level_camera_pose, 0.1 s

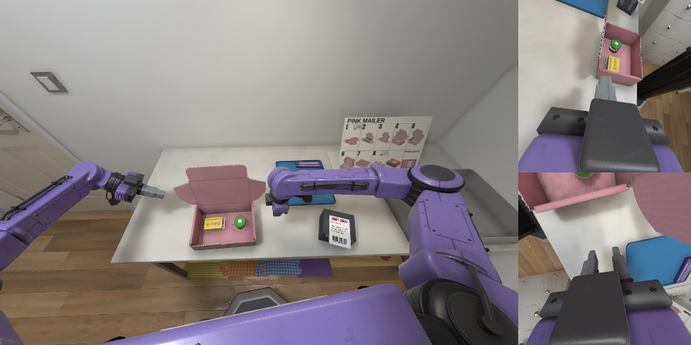R 67 605 315, -1 99 12, -6 -12 99, 29. L -364 544 344, 84 54 1, 9 -11 -99, 0. Base. Head -9 50. Camera 727, 0 77 64, 100 0 0
R517651329499599512494488599029 L409636336584554501509489401000 B500500500 E500500

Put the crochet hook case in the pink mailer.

R527652343500598519494481598000
